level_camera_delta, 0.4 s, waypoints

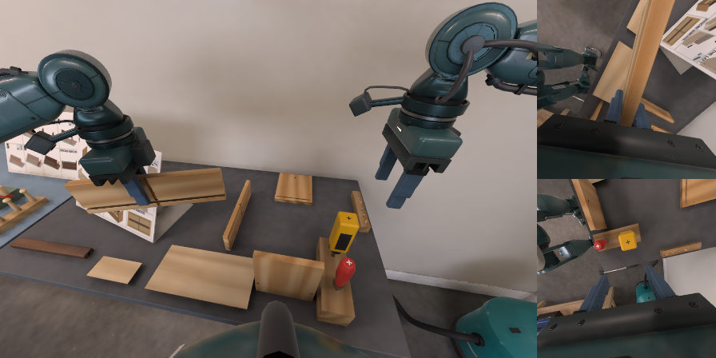R 214 222 255, 0 100 0, 18 0 98, 65. L -246 263 275, 0 100 0, -14 0 99, 15. Base. Head 2 39. Camera 559, 0 63 78, 100 0 0

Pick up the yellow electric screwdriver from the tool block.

R464638519 L500499500500500500485 B500500500
